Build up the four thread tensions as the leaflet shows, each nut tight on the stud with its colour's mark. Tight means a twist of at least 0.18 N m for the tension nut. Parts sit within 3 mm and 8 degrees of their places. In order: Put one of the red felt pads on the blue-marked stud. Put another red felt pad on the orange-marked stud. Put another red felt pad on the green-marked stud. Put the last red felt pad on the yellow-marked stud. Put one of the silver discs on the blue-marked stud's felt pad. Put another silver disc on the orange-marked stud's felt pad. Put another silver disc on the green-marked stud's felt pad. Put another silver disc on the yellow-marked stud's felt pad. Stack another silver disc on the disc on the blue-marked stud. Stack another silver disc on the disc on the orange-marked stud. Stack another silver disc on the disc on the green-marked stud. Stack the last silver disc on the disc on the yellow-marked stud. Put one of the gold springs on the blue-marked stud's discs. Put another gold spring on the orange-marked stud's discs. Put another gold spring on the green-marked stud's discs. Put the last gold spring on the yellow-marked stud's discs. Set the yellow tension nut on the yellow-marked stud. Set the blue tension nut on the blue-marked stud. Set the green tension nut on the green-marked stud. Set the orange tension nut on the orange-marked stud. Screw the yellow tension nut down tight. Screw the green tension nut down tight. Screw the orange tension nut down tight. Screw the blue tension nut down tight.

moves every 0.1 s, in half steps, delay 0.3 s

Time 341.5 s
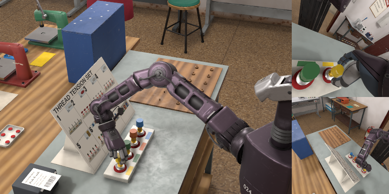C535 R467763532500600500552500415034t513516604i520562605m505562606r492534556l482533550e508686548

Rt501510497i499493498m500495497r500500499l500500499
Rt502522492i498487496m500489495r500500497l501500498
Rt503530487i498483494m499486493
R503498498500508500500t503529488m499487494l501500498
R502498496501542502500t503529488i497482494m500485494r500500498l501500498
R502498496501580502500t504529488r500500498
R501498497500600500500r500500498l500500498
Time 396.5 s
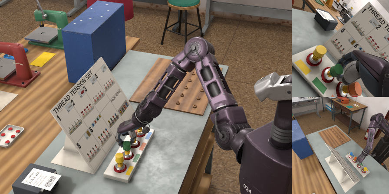C535 R473764550500600500402500521014t505527603i521556605m505551603r492535548l482535543e540671561

R500498486500520500500
R499498487500534500500
R499498487500526500500
Rt509517495i498488497m500494499
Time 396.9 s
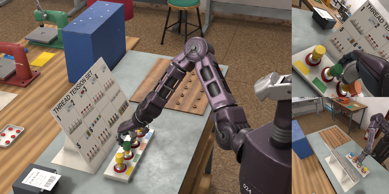C535 R473764550500600500403500523015t505527603i520556605m505551603r491536547l482535543e540671561

R499496484
hold
Rt510514496
Rt510506499i499494499m500501500r500500501l500500501
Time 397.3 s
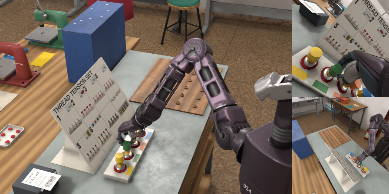C535 R474764551500600501408499539012t504528602i520555605m505550603r491536547l482535543e538672561

Rt508493502i500504500m500511502r501497503l501498504
Rt507483502i500511500m500517502r500498507l500499505
Rt508482502i500512499m500516501r500499506l501498506
R498500494t509485501r500500504
Rt504494500i500503500m500503500
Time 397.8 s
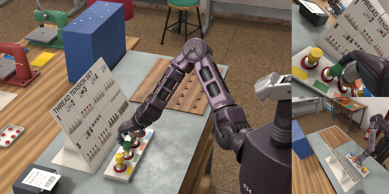C535 R474763550500600501408499540015t503527602i520557606m505553604r491535549l482535544e538672561

Rt501500500r500500501l500500501
hold
hold
hold
